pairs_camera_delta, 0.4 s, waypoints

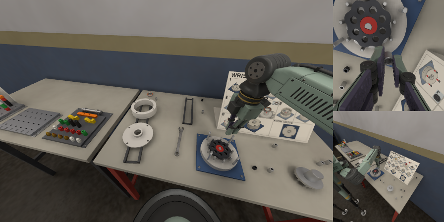R 261 72 456, 1 74 67, -13 -67 73, 11. Base. Head 12 42. Camera 488, 0 -74 -67

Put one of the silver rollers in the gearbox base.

position x=-45 y=+22 z=+25 rotation rx=+0.0 ry=+5.9 rz=+6.6 grip=-11 | base forward=+0 left=+0 turn_left=+0.0 | head pan=+0.1 tilt=+0.0
